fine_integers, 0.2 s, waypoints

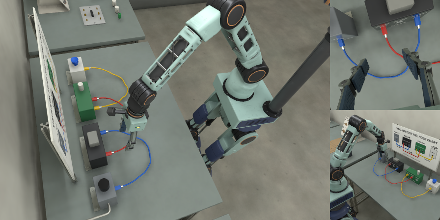R 576 140 179, 19 2 -98, 11 -99 0, 77. Camera 641 589 1061, -24 -52 -82, -96 24 13
57567,13968,17933,-31076,-1745,-3064,7716

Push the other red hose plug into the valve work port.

54182,15495,20333,-31127,-1748,-2681,9712
